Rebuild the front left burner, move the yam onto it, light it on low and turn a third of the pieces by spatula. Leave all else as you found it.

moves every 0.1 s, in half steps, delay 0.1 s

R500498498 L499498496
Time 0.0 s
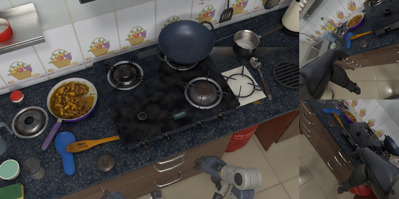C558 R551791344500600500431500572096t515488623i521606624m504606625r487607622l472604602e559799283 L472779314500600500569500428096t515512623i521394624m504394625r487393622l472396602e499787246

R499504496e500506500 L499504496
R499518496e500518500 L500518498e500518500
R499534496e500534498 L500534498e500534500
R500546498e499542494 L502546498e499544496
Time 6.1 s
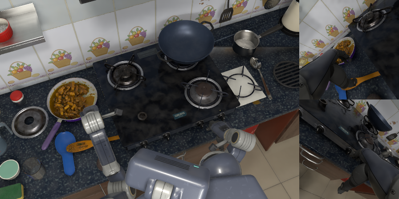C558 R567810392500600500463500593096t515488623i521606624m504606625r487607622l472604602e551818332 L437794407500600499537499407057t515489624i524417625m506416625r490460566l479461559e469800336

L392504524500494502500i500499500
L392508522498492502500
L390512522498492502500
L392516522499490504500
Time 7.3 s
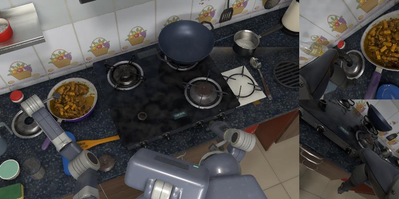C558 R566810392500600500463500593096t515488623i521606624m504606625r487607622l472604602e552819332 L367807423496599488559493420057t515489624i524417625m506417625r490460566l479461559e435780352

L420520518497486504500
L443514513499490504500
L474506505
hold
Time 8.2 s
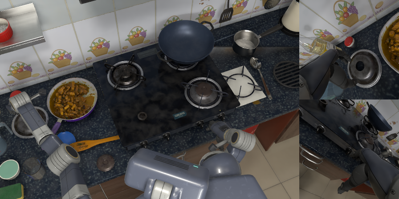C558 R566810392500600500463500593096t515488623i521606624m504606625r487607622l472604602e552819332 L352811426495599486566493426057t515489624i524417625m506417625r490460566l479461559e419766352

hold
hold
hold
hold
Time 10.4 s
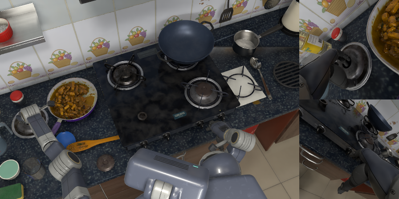C558 R566810392500600500463500593096t515488623i521606624m504606625r487607622l472604602e552819332 L354833425494599486566493426055t515489624i521412626m504427627r490460566l479461559e419773350

Li500495500m501512498
Li500494500
Li500492499m500509498
Li501490498m500510497
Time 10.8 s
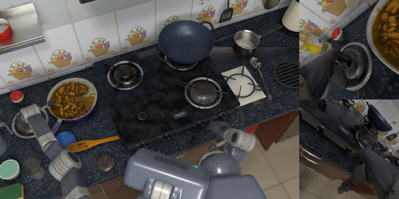C558 R566810392500600500463500593096t515488623i521606624m504606625r487607622l472604602e552819332 L354833425494599486566493426052t515489624i520408627m504436627r490460566l479461559e419773350

Li502484496
Li503483496
Li505483496
Li506483495
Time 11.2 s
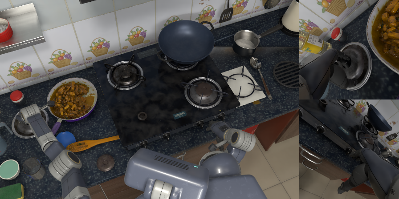C558 R566810392500600500463500593096t515488623i521606624m504606625r487607622l472604602e552819332 L354833425494599485566493426052t515489624i519407627m504436627r490460566l479461559e419773350

Li507484495
Li507484495
L499496496
L499486494
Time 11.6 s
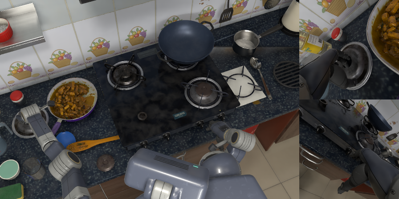C558 R566810392500600500463500593096t515488623i521606624m504606625r487607622l472604602e552819332 L354833425494599485566493426053t515489624i522407627m505435627r490460566l479461559e419773350

L497470490i504484496
L497444490i502484496
L499422492i500484495e514486512
L507410495i499483495
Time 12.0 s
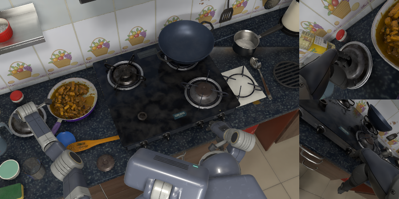C558 R566810392500600500463500593096t515488623i521606624m504606625r487607622l472604602e552819332 L353825424494599486566493426055t515489624i521405627m505434628r490460566l479461559e421774350

L521412493i499483495
L549424488i501485496
L575438484i505483494
L592454482i509484494
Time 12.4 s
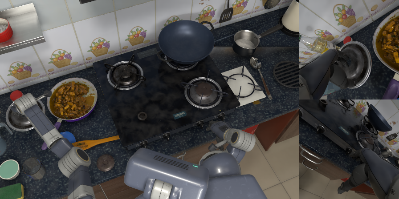C558 R566810392500600500463500593096t515488623i521606624m504606625r487607622l472604602e551818332 L360807423494599486566494426056t515489624i518403626m504433628r490460566l479461559e427774353

L600466479i510484494
L602472481i510487495
L601472483i510487496
L601472483i507488496
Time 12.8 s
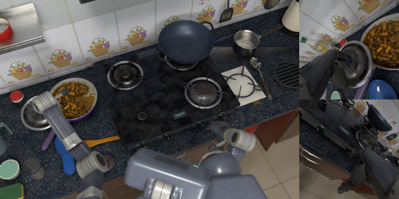C558 R567810392500600500463500593096t515488623i521606624m504606625r487607622l472604602e551818332 L382800419494599486566494425056t515489624i523404627m505432629r490460566l479461559e441783352

L601470483i504487496
L600470481i499483495e556510495
L602470479498502498500i495483494
L602474479498508498500i494483494
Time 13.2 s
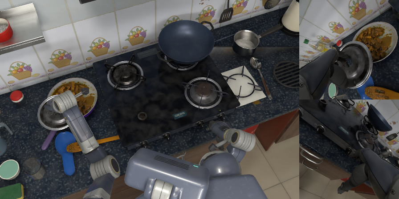C558 R567810392500600500463500593096t515488623i521606624m504606625r487607622l472604602e551818332 L403793415494599486566494425056t515489624i521403627m505433628r490460566l479461559e454787350

L600476481498516500500i496485494
L599482483500526500500i501486495
L593488484500532500500i508485495
L579492488500534500500i510486495
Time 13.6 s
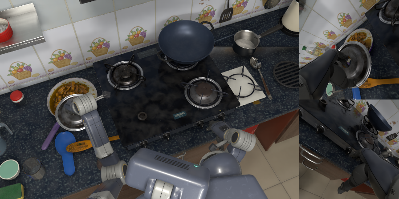C558 R567810392500600500463500593096t515488623i521606624m504606625r487607622l472604602e551818332 L425789412492599487554494416057t515489624i516401626m504433628r490460566l479461559e463790347

L565494491498536498500i510484494
L558496493498538498500i511484495
L553498491500536498500i510487496
L549500492502536500500i508490497
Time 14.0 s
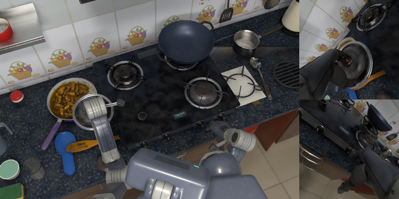C558 R567810392500600500463500593096t515488623i521606624m504606625r487607622l472604602e551818332 L440788410488599489529493405057t515489624i523403626m505432629r490460566l479461559e468792344

L547500492502536500500i504490497
L539500493500530498500i500491498
L529500494500522498500i496492498
L516500496500512500500i493493498
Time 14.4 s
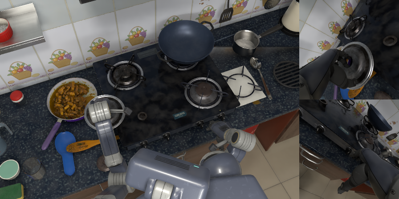C558 R567810392500600500463500593096t515488623i521606624m504606625r487607622l472604602e551818332 L449788409487599492506493400054t515489624i523406627m505435628r490460566l479461559e470794342

Li494492498
Li497492498
L498498496i503492499
Li509492499
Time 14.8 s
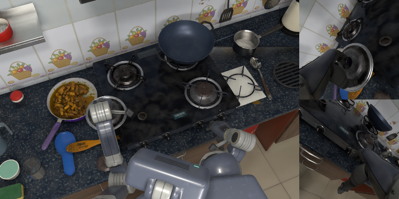C558 R567810392500600500463500593096t515488623i521606624m504606625r487607622l472604602e551818332 L451788409486599493502493400052t515489624i515406626m504439626r490460566l479461559e470795341

Li509491499
L498496496i510487497
L496496497i510484496
Li507484495
